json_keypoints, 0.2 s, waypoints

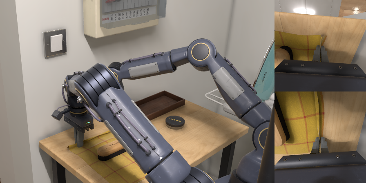R 592 -27 13, 0 0 -100, 100 0 0, 5. L 595 131 13, 0 0 -100, 100 -1 0, 2. Base. Camera -320 760 722, 65 -64 -42, -69 -72 4
{"right": {"points": [592.4, -27.7, 133.2, 580.1, -27.1, 13.2, 604.7, -27.2, 13.2]}, "left": {"points": [594.4, 130.9, 133.2, 605.9, 130.5, 13.2, 584.0, 130.7, 13.2]}, "base": [0.0, 0.0, 0.000]}

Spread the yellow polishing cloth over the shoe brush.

{"right": {"points": [592.6, -27.5, 131.4, 581.6, -27.0, 11.5, 603.2, -27.1, 11.4]}, "left": {"points": [594.3, 131.3, 131.4, 604.5, 131.0, 11.4, 584.5, 131.1, 11.3]}}
